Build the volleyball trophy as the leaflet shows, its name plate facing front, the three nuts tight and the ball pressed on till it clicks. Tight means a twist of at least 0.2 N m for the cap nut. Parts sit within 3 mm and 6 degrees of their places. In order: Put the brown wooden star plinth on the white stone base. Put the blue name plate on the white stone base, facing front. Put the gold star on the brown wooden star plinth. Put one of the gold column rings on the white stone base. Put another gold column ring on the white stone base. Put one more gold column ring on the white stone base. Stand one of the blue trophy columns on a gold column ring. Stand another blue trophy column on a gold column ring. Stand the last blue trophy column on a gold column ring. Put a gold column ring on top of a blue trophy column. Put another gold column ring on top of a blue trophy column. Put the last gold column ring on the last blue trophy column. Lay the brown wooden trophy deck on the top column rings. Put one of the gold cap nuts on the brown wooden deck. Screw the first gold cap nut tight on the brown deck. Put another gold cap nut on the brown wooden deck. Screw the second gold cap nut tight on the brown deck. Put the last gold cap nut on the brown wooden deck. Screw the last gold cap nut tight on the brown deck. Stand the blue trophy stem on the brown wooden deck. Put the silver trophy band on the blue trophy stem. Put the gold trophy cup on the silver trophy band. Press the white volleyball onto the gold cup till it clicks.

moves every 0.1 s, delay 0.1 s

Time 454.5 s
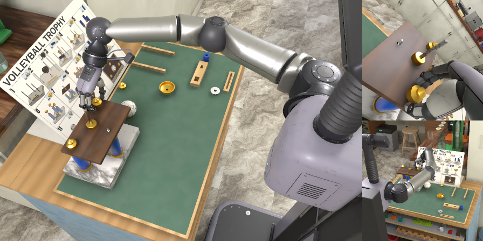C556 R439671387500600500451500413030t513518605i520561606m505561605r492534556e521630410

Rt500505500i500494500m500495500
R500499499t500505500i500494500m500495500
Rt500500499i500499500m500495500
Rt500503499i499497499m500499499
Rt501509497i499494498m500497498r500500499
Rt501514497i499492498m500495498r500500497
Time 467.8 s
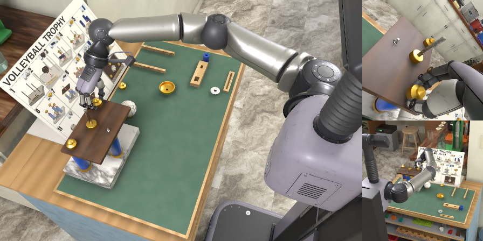C556 R439671388500600500437500422019t513523605i521555605m505555605r491536547e525629415

R500498499500533500500i498491498
R500498499500533500500e512486510
R500498499500534500500
R500499499500534501500
R500499499500533501500
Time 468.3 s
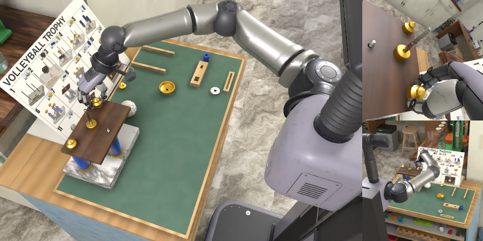C556 R439671388500600500408500461019t513523604i520555606m505555605r491536546e531622419

R500499499500533500500e500483496
R500499499500533500500
R500498499500534500500t501512497i499493498m500496499
R500498499500534500500t501510497i499494498m500497499
R500498499500534500500e490491487
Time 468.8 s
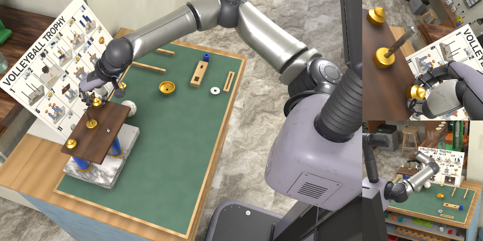C556 R439671388500600501401500510019t512523605i520555606m505555605r491536546e529615416

R500498499500534501500t502511497
R501499499500533501500
R501498499500533501500
R500498499500533500500t503514497i498493498m500496499
R500498499500534500500t503511497i499494498m500497499
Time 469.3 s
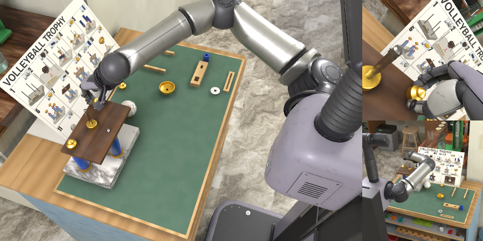C556 R439671388499600500415499553020t512522604i520555605m505555605r491536546e525612410

R500498499500533500500t503512497e483502476
R500499499500533500500t503514496i499493498m500496498
R500499499500533500500t503515496
R500499499500533500500t504516496i498492498
R500498499501533500500m500496499
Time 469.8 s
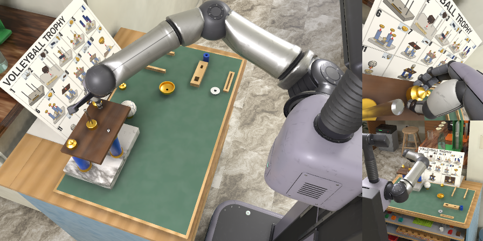C556 R439671388500600500456500590019t511522604i520554605m505554605r491536546e516613398

R500498499500532500500e484512471
R500498499500528500500t504515496
R500499499500522500500
R500499499500513500500
hold
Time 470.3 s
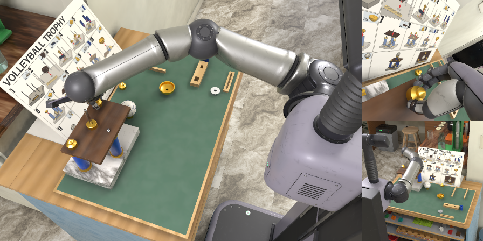C556 R439671387500600501497499600019t511523605i520554606m505555605r491536546e511617387

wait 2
Rt504512497i499494498
Rt501504499i500498499m500499499
Rt500499500i500501500m500501500
Rt500498500i500502500m500502500
Rt500497500i500503500m500503500
Rt501496500i500504500m500504500
Rt501494500i500507500m500507500r500499504
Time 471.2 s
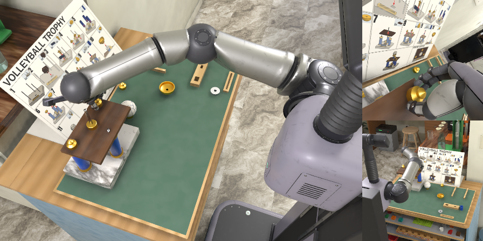C556 R438671387500600501499499600025t511520605i520557605m505558605r491536546e511617387

Rt501496500m500505500r501497505
Rt501498500r501498506
Ri500501500r500499505
Rr500500504
hold
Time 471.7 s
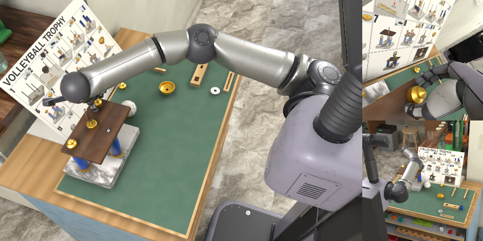C556 R438671387500600500499500600035t512515605i520563606m505563605r492534554e511618387

R501499499
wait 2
R501499499500493500500
R501499499500484500500
R501498500500473500500
R501498500500464500500e517489534
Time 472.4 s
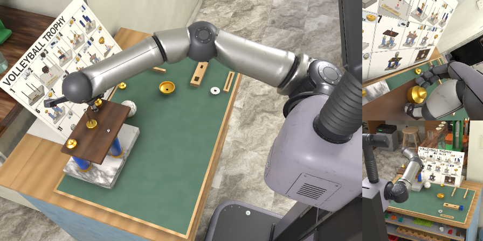C556 R438671387500600501492499600035t512515605i520563606m505563605r492534555e512616389

R502498500500459500500
R501499499500457500500
R501499499500457500500
R501499499500457500500e521500532
R501499499500457500500
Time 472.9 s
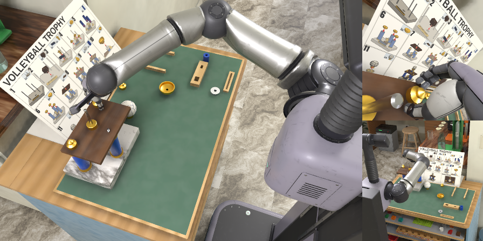C556 R439671388500600501433499574035t512515605i520563606m505563605r492534555e522612406

R501499499499457500500
R500499500499457500500
R500499499500457500500e516512521
R500499499500457500500
R501499499500457500500
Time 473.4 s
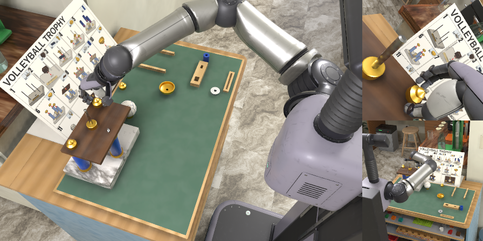C556 R439671388500600500402500517035t512515605i520563606m505563605r492534555e530616416

R500499500500457500500
R500499500500457500500e501523506
R500499500500457501500
R500499499500457500500
R500499498500456500500
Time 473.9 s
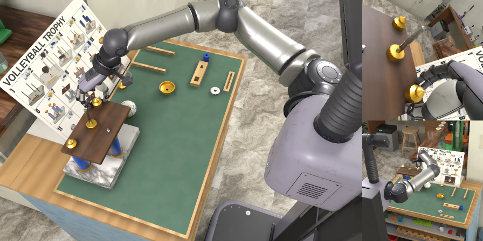C556 R439671388500600500408500461035t512515605i520563606m505563605r492534555e530623419

R501499498500457500500
R501499497500463501500
R500499498500472501500
R500499498500483500500
hold
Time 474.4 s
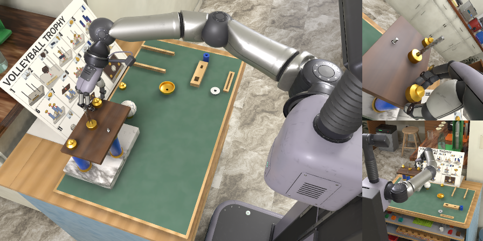C556 R438671388500600500447500415035t512515605i520563606m505563605r492534555e521629410

R501499499
hold
hold
R501499499t500505500i500494500m500495500
R502499498
Rt500505500i500494500m500495500
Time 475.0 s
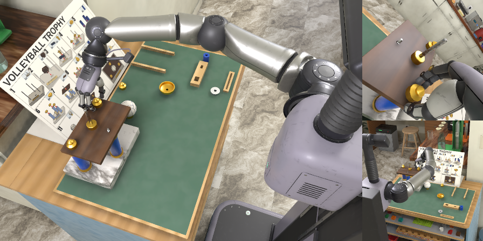C556 R438671388500600500451500413031t512517605i520561606m505561605r492534555e521629410

Rt500505500i500494500m500495500
Rt500505500i500494500m500495500
Rt500505500i500496500m500495500
Rt500503499i499497499m500499499
Rt501508497i499495498m500497498r500500499
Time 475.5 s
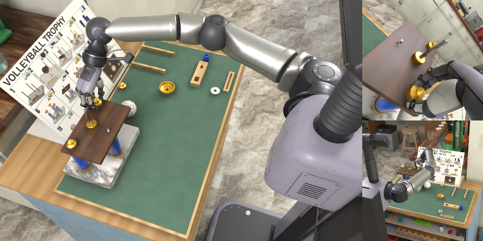C556 R439671388501600500451500413021t513522605i520555606m505556605r492534555e521629410

Rt501513496i499493497m500495497r500500497
Rt501514496i499492498m500494498
Rm500494498
Rr500500498
Rr500500498
R501499500500501500500r500500498
R501499500500506500500
R501499500500512501500r500500498e509501511
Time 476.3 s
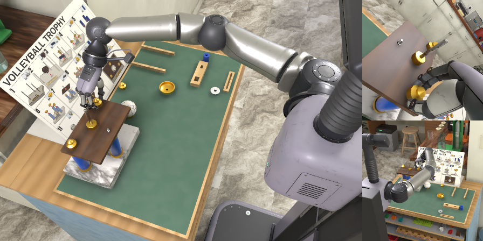C556 R439671388501600500450500413019t513523604i521555606m505555605r492534550e522629410

R501499500501520501500
R501499500500527500500
R500499499500532500500r500501499e517490518
R501499499500533500500
R501499499500533501500
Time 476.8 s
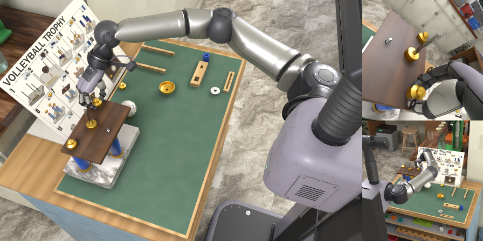C556 R439671388500600500427500432019t512523604i521555606m505556605r492534549e527627416

R501499499500533501500r500501499
R501499499500534500500
R501499499500534500500e503482499
R501499500500533500500
R501499500500533500500
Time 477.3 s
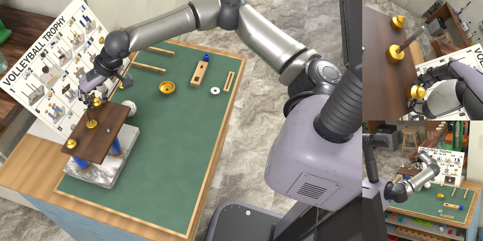C556 R439671388500600500403500476019t512523604i521554606m505556605r492535547e531619419

R500499500500533500500
R500500500500534500500
R500500500500534500500e489490486
R500500500500534500500
R500500500500534500500
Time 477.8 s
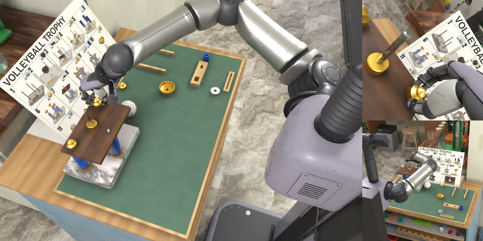C556 R439671387500600500403500525019t513523604i521554606m505555605r492536547e528613414

R501499500501533500500
R501499500501533500500e485498479
R501499500500533500500
R501500500500533501500
R501499500500533500500
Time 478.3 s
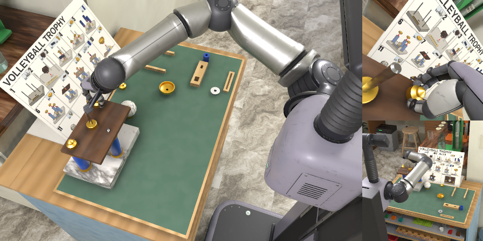C556 R439671387500600500431500573019t513523604i521554606m505555605r492536547e521611404

R501499500501533500500
R500500500500533500500e483509474
R501500500500533500500
R501499500500532500500t503514496r500501499
R501499500501528500500
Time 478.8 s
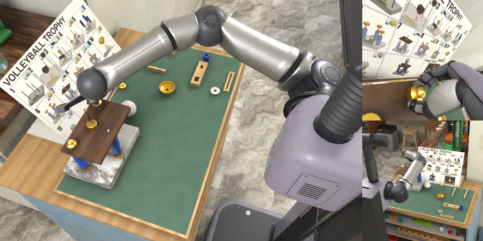C556 R439671387500600500475500597019t512522604i521554606m505555605r492536547e514614392

R501499500501521500500
R501499500500513500500
hold
hold
hold
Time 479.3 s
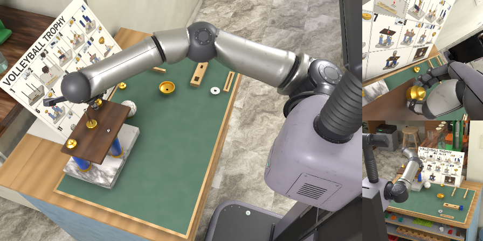C556 R439671387500600500499500600019t513522604i521553606m505555605r492536546e511616387

Rt501511497i499495498m500496499
Rt500504499i500498499m500499499
Rt500499500i500501500m500501500
Rt500498500i500502500m500502500
Rt500497500i500504500m500504500
Rt500496500i500505500m500505500
Rt500494500i500508500m500506500r500499504
Rt500497500i499506500r500497505
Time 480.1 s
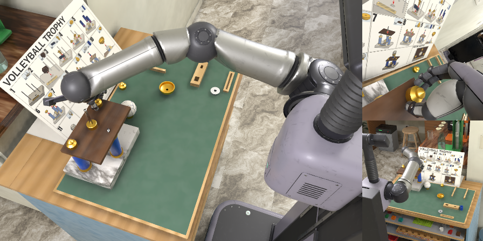C556 R439671388500600500499500600031t512517604i521560605m505560605r492536547e511616387

Rr500498506
Rr500499505
Rr500500504
hold
hold
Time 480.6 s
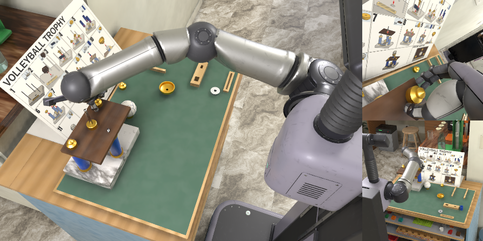C556 R439671388500600500499500600035t512515604i520563605m505563605r492534555e511616387

R501499499500493500500
R501499499500484500500e507494517
R501499500500473501500
R501499499500464500500
R501499499500459500500e520489535
R501499498500457500500
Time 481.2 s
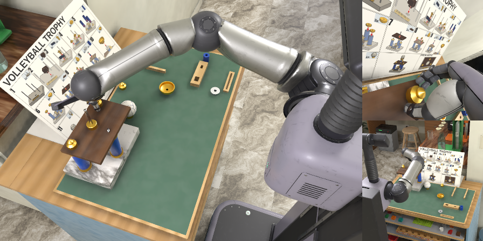C556 R439671388500600501466499594035t512515604i520563605m505563605r492534555e516612397

R501499498500457500500
R501499499500457500500
R501499499500457500500e522503530
R501499499499457500500
R501499499499457500500
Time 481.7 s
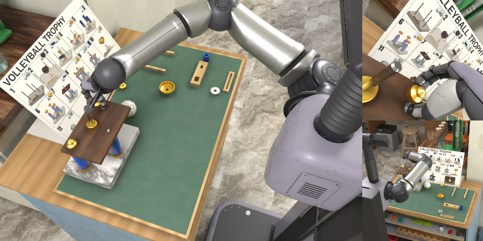C556 R439671387500600501416500554035t512515604i520563605m505563605r492534555e526611410

R500499500500457500500
R500499499500457500500e513514519
R500499499500457500500
R501499500500457500500
R501499500500457500500e501524507
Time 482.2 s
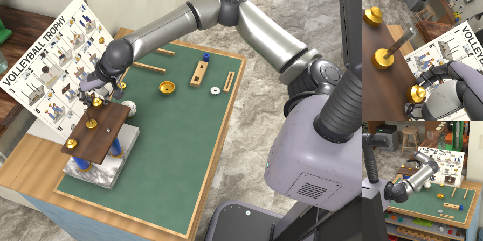C556 R439671388500600500400501492035t512515604i520563605m505563605r492534555e531617418

R501499500500457501500
R500500499500457500500
R500500499500456500500
R500499498500457500500
R501499497500463501500
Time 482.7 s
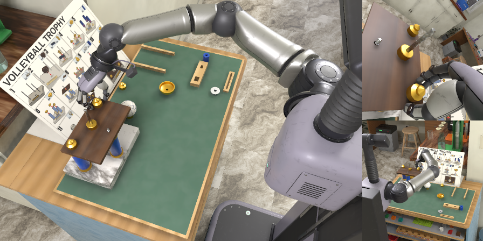C556 R439671388501600500421501439035t512515604i520563605m505563605r492534555e528625417

R501499497500472501500
R501499498500483501500
R501499498500492500500
R501499499
hold
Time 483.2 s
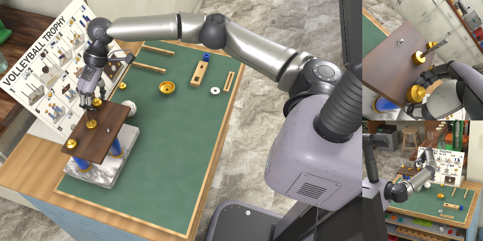C556 R439671388500600499451499413035t512515604i520563605m505563605r492534555e522629410

hold
R500499499t500504500i500496500m500497500
Rt500505500i500495500m500496500
R500499499i500495500
Rt500504500i500495500m500496500
Rt500504500i500495500m500496500
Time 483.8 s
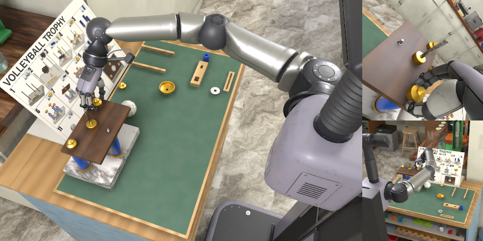C556 R439671388500600500451500413026t513520604i520558605m505559605r492534555e522628410

Rt500504500i500495500m500496500
Rt500501500i500499500m500496500
Rt500502499i500498499m500499500
Rt501508498i499495498m500498499r500500499
Rt501513497i499493498m500496498r500500497
Rt501510498i499494499m500497499
Rm500497499
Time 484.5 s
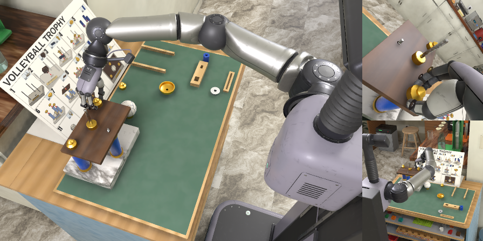C556 R439671388500600500451500413020t512523604i520555605m505555605r492534554e521628410

Rr500500498
Rr500500498
Rr500500498
hold
Rr500500498
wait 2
R500499499500506500500r500501498
R500499499500512500500e508501510
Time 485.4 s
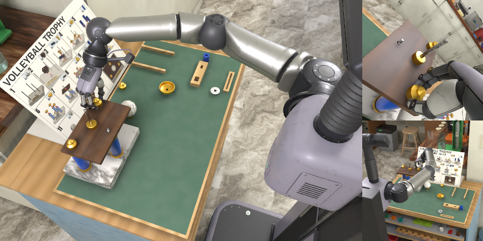C556 R439671388500600500451500413020t512523604i520555606m505555605r492534549e522628410

R501499499501521500500
R501499499501527500500
R501499499500531500500t502509498r500501500
R501499499500533501500
R500498499500533501500e513484510
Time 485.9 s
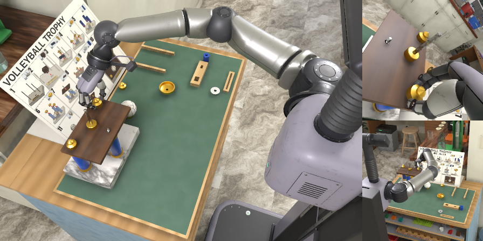C556 R439671388500600500424500436020t512523604i520555606m506555605r492535547e528625417

R500498499500533501500
R500498499500533500500
R500498499500534500500
R500499499500534500500e500481494
R500499499500534501500
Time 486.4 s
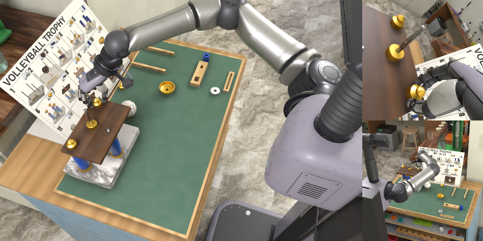C556 R439671388500600501403500475020t513523604i520555606m506555605r492536547e531618418

R500499499500534501500
R500499499500533500500
R500499499500533500500e490489486
R500499499500533500500
R500499499500534500500
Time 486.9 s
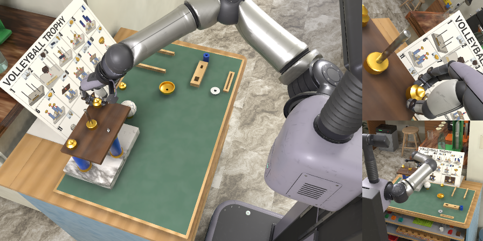C556 R439671388500600501405500530020t513522604i520555606m506555605r492536547e527611412

R500499499500534500500
R500499499500534501500t501512497i499494498m499496499e485498479
R500499499500533501500t502513497i499493498
R500499499500533500500t502514496m500496498
R500499499500533500500
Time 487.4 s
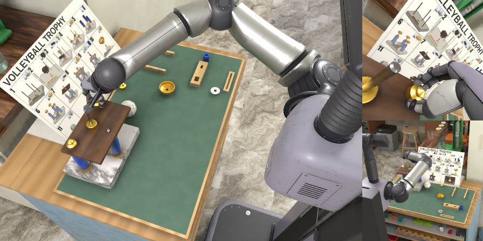C556 R439671388499600500431499572019t512522604i520554605m505554605r492536547e521609403

R500499499500534500500
R499499499500534500500t503514496e483509473
R500499499500533500500
R500499499500532500500
R500499499500528500500
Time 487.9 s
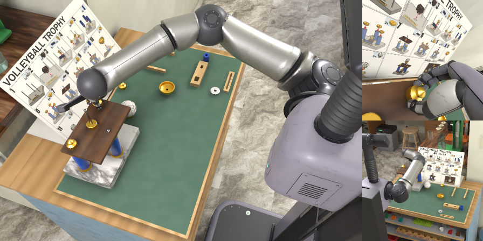C556 R439671387500600500470500595019t511522604i520554605m505554604r492536547e515612394

R500499499500522500500
R500499499500513500500
hold
Rt505514496
hold
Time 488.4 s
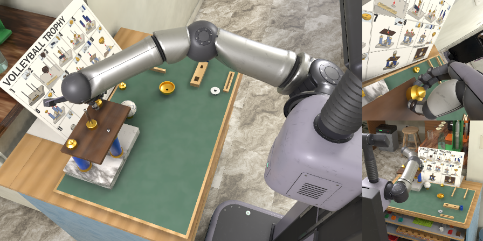C556 R439671387500600501499499600019t511523604i520554605m505555604r492536547e511615386

hold
Rt502507498i499496499m500498499
Rt499500500i500499500m500499500
Rt500498500i500501500m500502500
Rt500498500i500503500m500503500
Rt500497500i500504500m500504500
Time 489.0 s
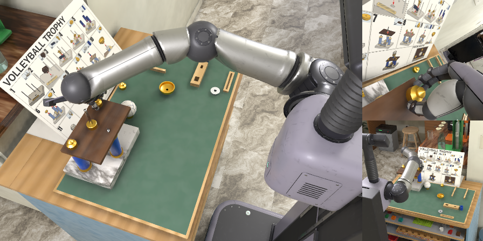C556 R439671387500600501500499600023t511520604i520555606m505556605r492536547e511615386

Rt501495500i500508500m500506500r500499502
Ri500506500r500499504
Rt501497500r500498505
Rt501499500m500502501r500499505
Rr500499504
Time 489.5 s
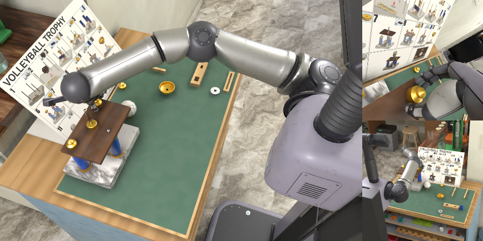C556 R439671387500600501499499600035t512515604i520563606m505562605r492534552e511615386

Rr500500503
hold
hold
R501499500500493500500
R501499500500484500500e507494517
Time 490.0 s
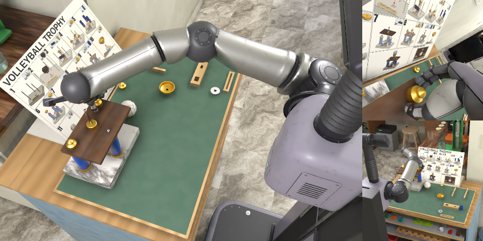C556 R439671387500600500498500600035t512515604i520563606m505563605r492534555e511615386

R501499500500473500500
R501498500500464500500
R501498499500459500500
R501498499500457500500e521491535
R501499499500457500500
